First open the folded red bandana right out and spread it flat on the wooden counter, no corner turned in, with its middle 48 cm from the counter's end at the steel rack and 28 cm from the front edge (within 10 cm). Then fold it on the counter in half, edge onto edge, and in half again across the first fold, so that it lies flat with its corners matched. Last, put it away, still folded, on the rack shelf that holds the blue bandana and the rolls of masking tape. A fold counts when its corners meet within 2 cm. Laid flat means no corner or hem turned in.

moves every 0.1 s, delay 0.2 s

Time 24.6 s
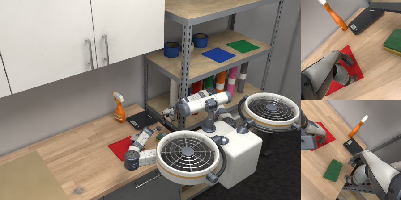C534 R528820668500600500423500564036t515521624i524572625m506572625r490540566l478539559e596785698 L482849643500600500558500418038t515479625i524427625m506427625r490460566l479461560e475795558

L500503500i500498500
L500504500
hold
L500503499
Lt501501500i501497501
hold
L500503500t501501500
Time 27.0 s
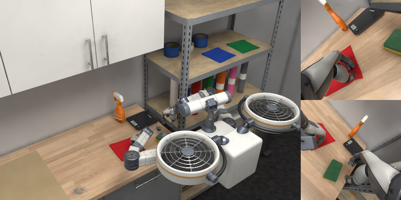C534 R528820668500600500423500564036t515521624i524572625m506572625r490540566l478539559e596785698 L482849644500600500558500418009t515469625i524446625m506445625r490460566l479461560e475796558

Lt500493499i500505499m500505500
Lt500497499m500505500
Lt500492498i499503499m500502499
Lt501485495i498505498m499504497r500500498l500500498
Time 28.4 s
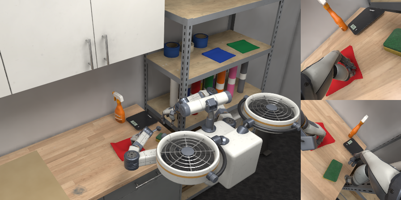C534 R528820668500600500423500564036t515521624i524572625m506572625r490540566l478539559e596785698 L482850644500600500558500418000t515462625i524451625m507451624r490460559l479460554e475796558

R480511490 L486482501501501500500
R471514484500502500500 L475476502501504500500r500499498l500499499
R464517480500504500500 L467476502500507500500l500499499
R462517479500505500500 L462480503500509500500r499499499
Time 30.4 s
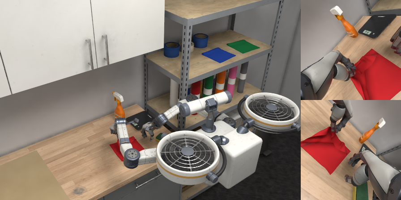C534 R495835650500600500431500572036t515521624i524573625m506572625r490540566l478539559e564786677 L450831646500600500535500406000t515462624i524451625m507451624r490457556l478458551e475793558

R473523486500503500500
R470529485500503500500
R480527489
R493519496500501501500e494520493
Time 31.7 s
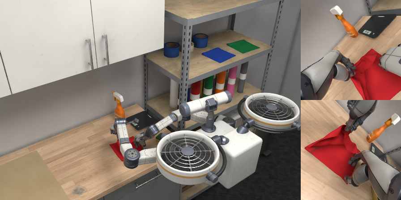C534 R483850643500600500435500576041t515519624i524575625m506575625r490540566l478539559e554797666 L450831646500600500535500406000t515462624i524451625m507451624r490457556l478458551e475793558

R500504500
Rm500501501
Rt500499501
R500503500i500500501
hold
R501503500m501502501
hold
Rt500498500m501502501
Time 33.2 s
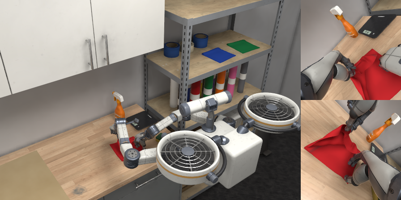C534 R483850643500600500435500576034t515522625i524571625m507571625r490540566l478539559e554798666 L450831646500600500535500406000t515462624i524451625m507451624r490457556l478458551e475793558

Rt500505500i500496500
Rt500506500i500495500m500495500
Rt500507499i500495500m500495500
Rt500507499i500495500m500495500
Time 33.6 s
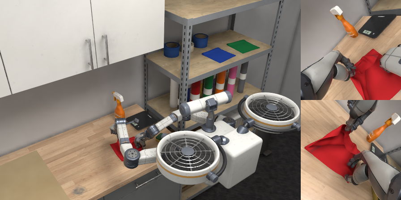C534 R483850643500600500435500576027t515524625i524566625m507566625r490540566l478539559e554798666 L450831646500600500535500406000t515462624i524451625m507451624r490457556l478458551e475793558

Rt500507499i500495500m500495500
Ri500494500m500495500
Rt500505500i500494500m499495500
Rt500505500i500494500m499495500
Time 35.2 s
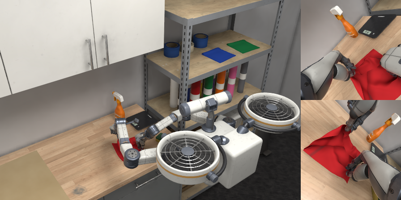C534 R483850643500600500435500576000t515536625i524548625m506548624r490540564l479539557e554798666 L450831646500600500535500406000t515462624i524451625m507451624r490457556l478458551e475793558

Ri496491496l501501498
Rr500500497l500500498
Rl500500498
Rr500501497l500500498
R500502500i498490496r500501497l500501498 L500499499
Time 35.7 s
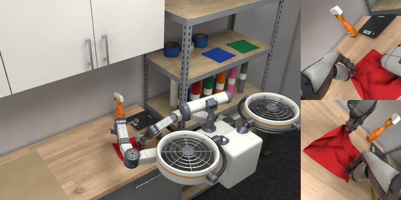C534 R483850643500600500435500576000t515536625i523548625m505547624r490540560l479540554e554798666 L450831646500600500535500406000t515462624i524451625m507451624r490457556l478458551e475793558

R501494500502498501500l500501498 L499493497502501501500
R501483500503495502500r500501498 L498485493505502502500
R502469499505492504500i496492496l500501499 L497475487508503502500
R503459497506490505500r500501499 L497468482510504503500
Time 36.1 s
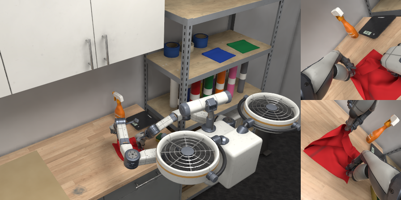C534 R483846643498600502432497574000t515536625i525547625m505547624r490541557l478541552e555796667 L450828644498600503534504406000t515462624i524451625m507451624r490457556l478458551e476793556

R505459495505489507500r499501499 L498468479511504503500
R507464493505489509500e512478512 L500472476511503503500
R509463491505489511500r500501499e515467510 L500471472511502503500
R511460488505489511500e518459507 L501469468512502503500
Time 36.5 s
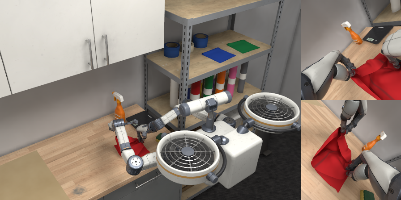C534 R485829642486599509423484561000t514536625i523547624m505547624r490542556l478542551e559787671 L449815636494598519528520406000t515462625i524451625m507451624r490457556l478458551e481796546

R512457487505489511500e521457504 L501468466512502502500
R512457488504489511500t503524491e524457501 L501467465512502502500
R511458488504489511500e526459499 L501467466512503503500
R511458488505489511500e528461496 L501468466512503503500e510514491
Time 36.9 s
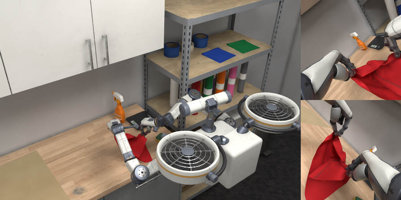C534 R489811636468594512418466546000t514536625i523547624m505547624r490543556l478542551e568769673 L449800622491592537525538411000t515462625i524451625m507451624r490457556l478458551e488802536

R511458488505489511500e531463494 L500469466511502502500
R511458489504489511500e530472497 L500469466511502502500
R511457488504488511500e526483503 L501467466512502503500
R511457488505488511500e522491506 L501467466512502503500
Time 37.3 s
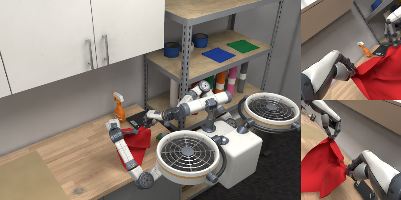C534 R493792631450586512419449529000t514536625i523547624m505547624r490543556l478542551e580753671 L450786608489584553520555419000t515462625i524451625m507451624r490457556l478458551e492808533

R511457488505489512500e520493507 L500468466512502503500
R511459489504490511500e518495506 L500469467511502503500
R509465491504491509500e515497505 L500474472510502502500
R506476494503493507500e511498504 L501482481507502501500
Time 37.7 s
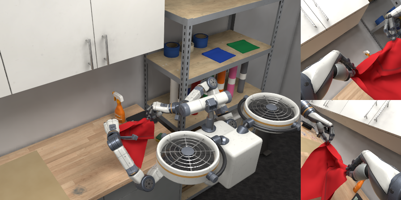C534 R498773626435575508426434512000t514536625i523546624m505547624r490543556l478542551e589750674 L450771594486572568514569429000t515462625i524451625m507451624r490457556l478458551e492809533

R503487497e506499503 L500490490504501501500
R501495499
R500500500500500500500
hold
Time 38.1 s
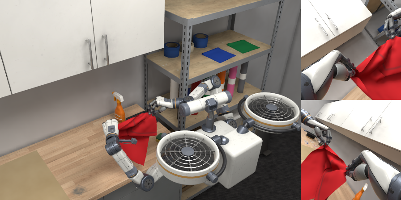C534 R499766624430571506429430506000t514536625i523546624m505547624r490543556l478542551e592749675 L450766588487567573512575434000t515462625i524451625m507451624r490457556l478458551e491808533

hold
hold
hold
hold
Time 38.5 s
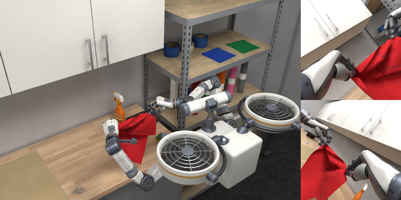C534 R499766624430571506429429505000t514536625i523546624m505547624r490543556l478542551e592749675 L450766589487567573512574434000t515462625i524451625m507451624r490457556l478458551e491808533

hold
hold
hold
hold
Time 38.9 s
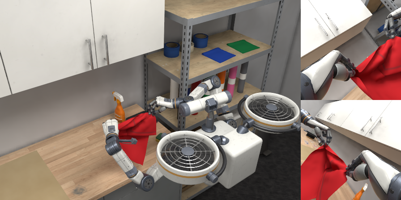C534 R499766624430571506429429506000t514536625i523546624m505547624r490543556l478542551e592749675 L450766589487567573512574434000t515462625i524451625m507451624r490457556l478458551e491808533

hold
hold
hold
hold
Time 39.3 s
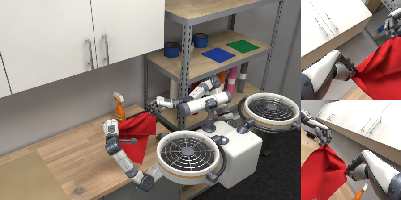C534 R499766624430571506429429506000t514536625i523546624m505547624r490543556l478542551e592749675 L450766589487567573512574434000t515462625i524451625m507451624r490457556l478458551e491808533

hold
hold
hold
hold
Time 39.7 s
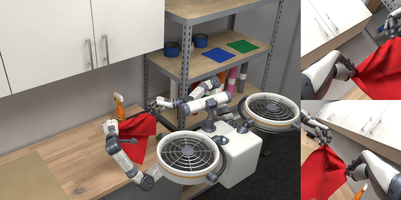C534 R499766624430571506429429505000t514536625i523546624m505547624r490543556l478542551e592749675 L450766589487567573512574434000t515462625i524451625m507451624r490457556l478458551e491808533

hold
Rt503522492
Rt503519494i498494498m501495498
Rt503517494i499495498m501496498
Rt502515495i499496498m500497498
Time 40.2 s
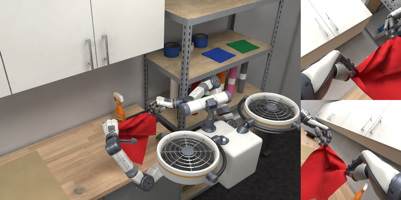C534 R499766624430571506429429505000t514536625i523546624m505547624r490543556l478542551e592749675 L450766589487567573512574434000t515462625i524451625m507451624r490457556l478458551e491808533

Rm499497498
Rt502514496i499497499
Rm500497499
Rt502513496
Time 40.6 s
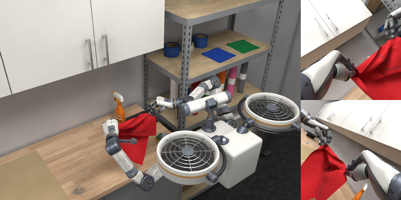C534 R499766624430571506429429505000t514536625i523546624m506548624r490543556l478542551e592749675 L450766589487567573512574434000t515462625i524451625m507451624r490457556l478458551e491808533

hold
Rr499500500
Rt502512497
Rr500500501
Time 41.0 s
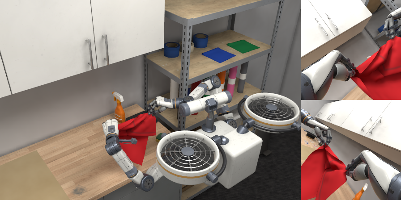C534 R499766624430571506429429505000t514536625i524547625m506549625r490543556l478542551e592749675 L450766589487567573512574434000t515462625i524451625m507451624r490457556l478458551e491808533

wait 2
R497514500t501511497r500500501l501500501
R495523501t501510497i499497499m500497499
R499500500t501509497r500499502l501499502
R504472500r500499502l500499502
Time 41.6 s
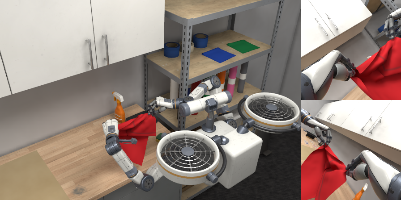C534 R499770624430571506429430505000t514536625i524548625m506549625r490542557l478542552e590751676 L450766589487567573512574434000t515462625i524451625m507451624r490457556l478458551e491808533

R505479499r500499502l500499502e510492496
R502500499t501508498r500500502
R499507500m500498499l501500501 L499500500
Ri499498499
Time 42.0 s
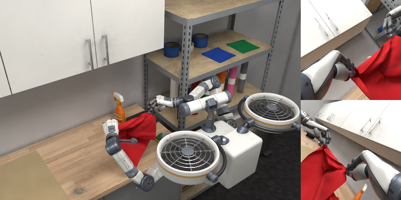C534 R500765624430571506429429505000t514536625i524547625m506549625r490541559l478540554e593749674 L450766588487567573512574434000t515462625i524451625m507451624r490457556l478458551e491808533

Rr500500501l500500501
hold
hold
hold
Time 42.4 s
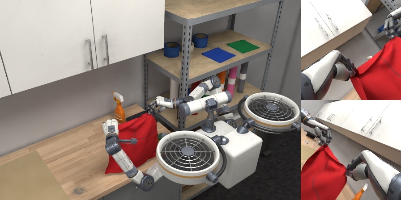C534 R499766624430571506429429505000t514536625i524547625m507549625r490542561l479540555e592749675 L450766588487567573512574434000t515462625i524451625m507451624r490457556l478458551e491808533

Rr500499501
hold
Rl501500501
hold
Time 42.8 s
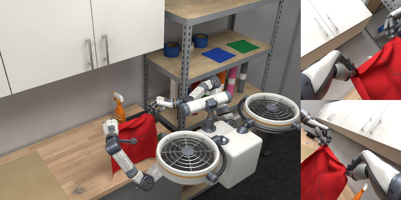C534 R499766624430571506429429505000t514536625i524547625m507549625r490541562l478540555e592749675 L450766588487567573512574434000t515462625i524451625m507451624r490457556l478458551e491808533

hold
hold
hold
hold
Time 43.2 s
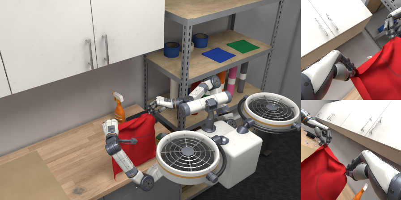C534 R499766624430571506429429505000t514536625i524547625m507549625r490541562l479540556e592749675 L450766588487567573512574434000t515462625i524451625m507451624r490457556l478458551e491808533

hold
hold
hold
hold
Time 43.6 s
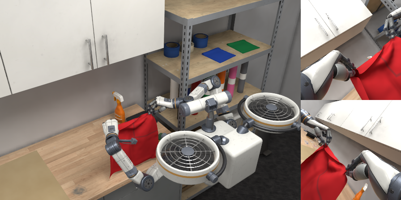C534 R499766624430571506429429505000t514536625i524547625m507549625r490541562l479540556e592749675 L450766588487567573512574434000t515462625i524451625m507451624r490457556l478458551e491808533

hold
hold
hold
hold
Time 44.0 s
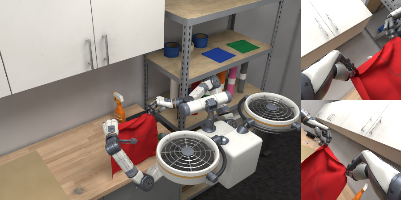C534 R499766624430571506429429505000t514536625i524547625m507549625r490541562l479540556e592749675 L450766588487567573512574434000t515462625i524451625m507451624r490457556l478458551e491808533

hold
hold
hold
hold
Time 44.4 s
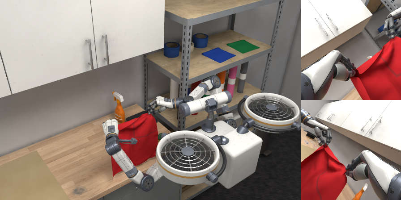C534 R499766624430571506429429505000t514536625i524547625m507549625r490541562l479540556e592749675 L450766588487567573512574434000t515462625i524451625m507451624r490457556l478458551e491808533

hold
hold
hold
hold
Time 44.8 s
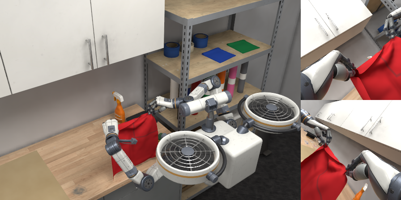C534 R499766624430571506429429505000t514536625i524547625m507549625r490541562l479540556e592749675 L450766588487567573512574434000t515462625i524451625m507451624r490457556l478458551e491808533

hold
hold
hold
hold
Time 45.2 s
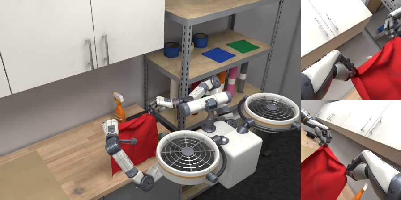C534 R499766624430571506429429505000t514536625i524547625m507549625r490541562l479540556e592749675 L450766588487567573512574434000t515462625i524451625m507451624r490457556l478458551e491808533

hold
R496505506500499499500t501510497i499498499m499497499 L496505506499500500500
R490511513500499498500t502516495i498495498m499494497r500500499 L490510514497500500500
R484517522499499497500t503523492i497492497m499491496r500501498l500500498 L484517522496501499500
R481521527499499496500t503525490i496491496m499490495r500500497 L481521527496502499500
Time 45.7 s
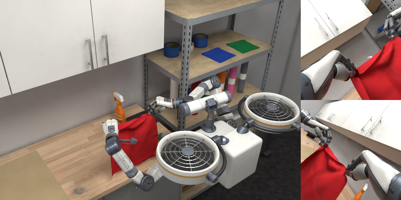C534 R498767626430572505429430505000t514536625i524547624m506549625r490541562l479540556e591751676 L449767590487568573512574434000t515462625i524451625m507451624r490457556l478458551e491808533

R479523530500499496500l500500498e496516513 L480523529495502499500
R479524530500499496500r499500497l500501498e496514511 L479523530495502499500
R479524529500499496500l500501498 L479524530495502500500
R479525528500499496500l500501498 L480525529495501500500
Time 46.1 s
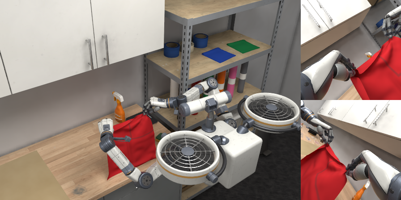C534 R490777637435576504425434504000t514537625i523548625m506549625r491541559l479540554e589758682 L441777602490573568511568428000t515462625i524451625m507451624r490457556l478458551e488805535

R480526528500499496500r500501498l500501498 L480526528496500499500
R481526528500500497500 L480526528497499499500
R481527527500501498500r500501499 L481526528497498500500
R481527526500502498500r500502499e490517504 L481527527497497500500
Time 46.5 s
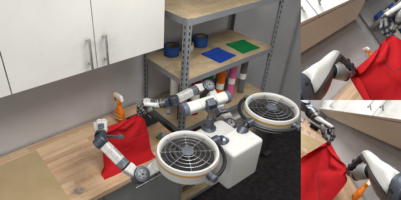C534 R481788650439580502420439503000t514537625i522548625m506549625r490541557l478542551e586766686 L432788614492578563511563423000t515462625i524451625m507451624r490457556l478458551e485800540

R481528526e490515502 L481528527497497500500
R481527526500501499500e490516502 L482527526498497500500
R481528526500501498500 L482528526497498500500
R481529526500501498500 L482529526497498500500
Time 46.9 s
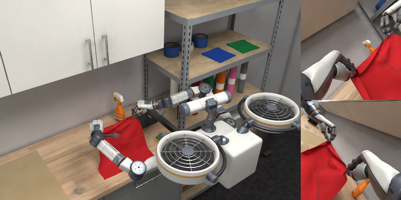C534 R473800661442581503419442505000t514537625i522548625m506549625r490543556l478542551e581773687 L424800626490581559514559421000t515462625i524451625m507451624r490457556l478458551e481797545

R483530524500502499500 L483529525497496499500
R484530524500504499500 L483530524497495499500
R484532522500505499500 L484532523498493500500
R484533521500506500500 L485533522498492500500
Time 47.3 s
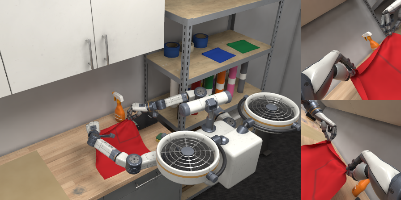C534 R465813672444583505417444507000t514537625i522548625m506549625r490543556l478542551e576782687 L416813637489583554518555419000t515462625i524451625m507451624r490457556l478458551e476795555

R499500502500500500500 L504492495500502500500
hold
hold
hold
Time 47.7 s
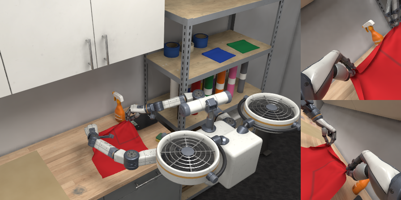C534 R463816674445583506417444508000t514537625i522548625m506549625r490543556l478542551e575782687 L414816639487584554520555419000t515462625i524451625m507451624r490457556l478458551e476795555

hold
hold
hold
L499500501
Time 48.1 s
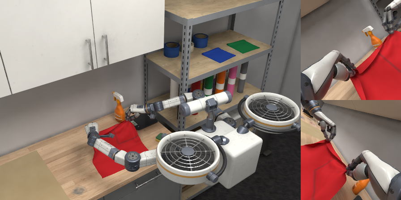C534 R463816674445583505417444508000t514537625i522548625m506549625r490543556l478542551e575782687 L414816639488584553519555418000t515462625i524451625m507451624r490457556l478458551e476795555

hold
hold
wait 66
R499502501500506500500
R499503500500512500500 L499502501
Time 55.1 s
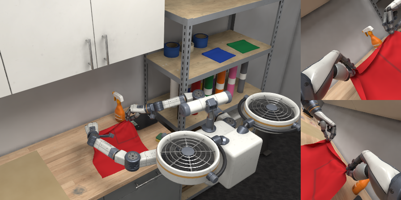C534 R463816674445583506417444508000t514537625i522548625m506549625r490543556l478542551e575782687 L414816639488584553519555418000t515462625i524451625m507451624r490457556l478458551e476795556

R499503499500514500500i498489495 L499503501500499500500
R498503500500515500500 L499503502
R496508503500515500500 L497508505500497500500
R494514507500513501500i495492496e487520493 L494514509499496500500
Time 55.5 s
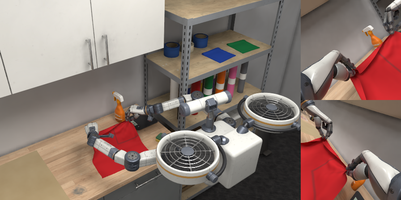C534 R463817675446583515420444522000t514537625i525547625m506549625r490543556l478542551e572786685 L414817639487584553520555419000t515462625i524451625m507451624r490457556l478458551e476795556

R491521512500509500500e490530495 L492521513498495500500
R489525515500506500500e491528494 L490525516498494499500
R488528516500505500500t503524491i496491496e490526492 L489527517498494499500e494509516
R489527516501505500500i496490496e492528490 L488526516498494500500e494512517
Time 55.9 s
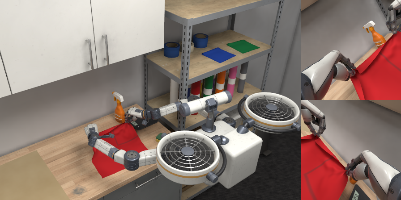C534 R460824679450583523425444535000t514538625i524547625m506549625r490543556l478542551e566796682 L411824644485585551525553419000t515462625i524451625m507451624r490457556l478458551e474796560

R489527516501505500500 L488527516498494500500e496513520
R489527516500504500500 L489526517499495500500e497514521
R489525516 L489523517499497500500e497516525
R490521515 L489521515e498515527
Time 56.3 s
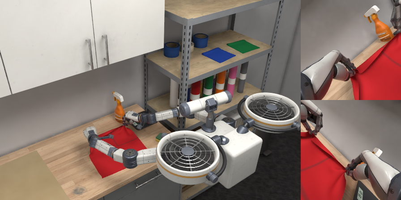C534 R455836686452583527427444540000t514538625i524547625m506549625r490543556l478542551e562806677 L406836651481586547533550420000t515462625i524451625m507451624r490457556l478458551e472802569

R492517512 L491517512e499512524
R495510508 L494510508e501509516
R498504503 L498504503
hold
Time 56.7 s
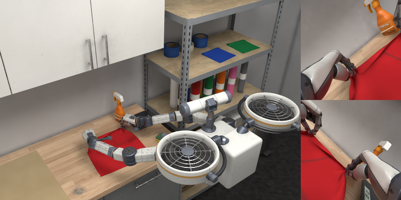C534 R451845692452583527427445541000t514538625i524547625m506549625r490543556l478542551e559810672 L402844657481587546534550420000t515462625i524451625m507451624r490457556l478458551e472807579

hold
hold
hold
hold
hold
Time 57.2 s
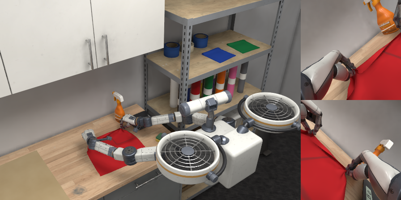C534 R451845692452583528428444541000t514538625i524547625m506549625r490543556l478542551e559810672 L402845657481587546534550420000t515462625i524451625m507451624r490457556l478458551e472807579

Le501508500
hold
L500501500e501508501
L500499501e503510501
Le502510502
